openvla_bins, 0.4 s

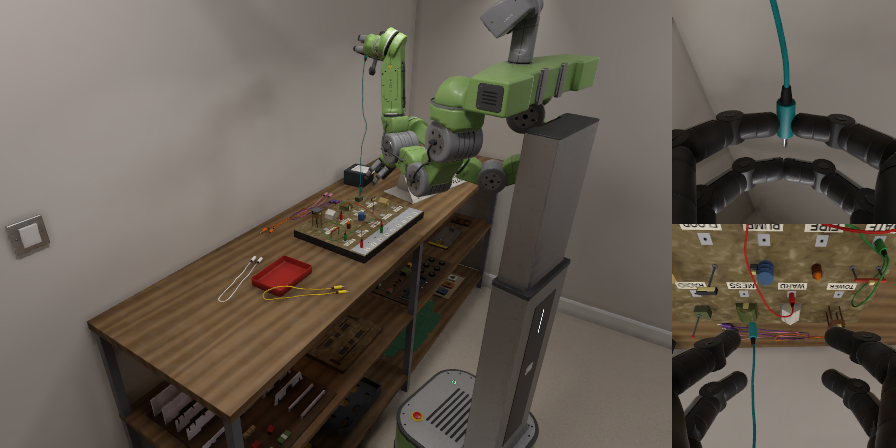R 151 -179 1776, -48 57 67, -56 39 -73, 60, tips 18 -38 147, 18 38 146, -18 38 147, -18 -38 146. L 112 -612 1640, -23 -29 93, -93 -22 -30, 6, tips 18 12 130, 18 -11 130, -18 -5 131, -18 6 131. Base. Camera 921, 0 -89 -47

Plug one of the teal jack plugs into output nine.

128 128 128 128 128 128 121 128 128 128 128 128 128 128 128 128 128 128 128 128 128 128 128 128 128 0 128 128 128 128 128 128 128 128 128 128 128 128 128 128 128
